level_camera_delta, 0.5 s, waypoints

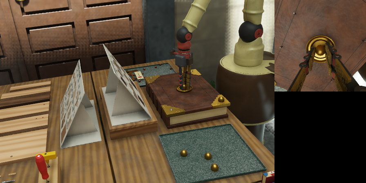R 198 746 1477, -1 100 0, 71 0 71, 28. Base. Camera 1720, -3 46 89, 100 7 0

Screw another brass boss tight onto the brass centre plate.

R501501501499621499491 B500500500
